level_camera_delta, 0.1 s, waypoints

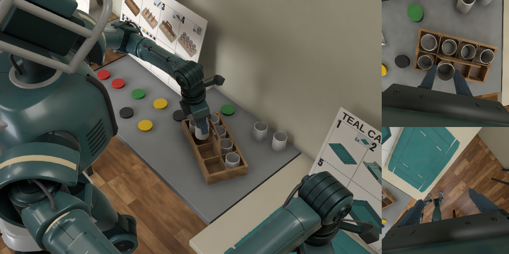R 201 781 399, 0 100 0, 8 0 -100, 110. L 40 1023 975, 18 98 6, 32 0 -95, 41. Base. Camera 1124, 1 73 69, 100 -1 0

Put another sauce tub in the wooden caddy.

R500500500 L500502500500500500496 B500500500
